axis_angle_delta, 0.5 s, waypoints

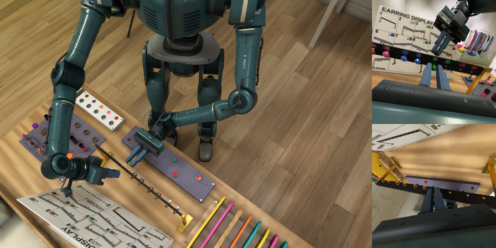R 550 -137 143, -26 54 -80, -43 -81 -40, 6. L 491 -102 114, 88 -48 0, -48 -88 0, 14. Base. Camera 808 174 1037, -47 -10 -88, -16 99 -3

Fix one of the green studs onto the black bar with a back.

right position: -0.3 0.3 -2.3; rotation: -0.41 0.86 0.29 0.1; gripper: 0.6
left position: 1.0 -0.5 0.0; rotation: 0.66 0.75 0.00 0.5; gripper: 0.0
base: 0.0 0.0 0.0
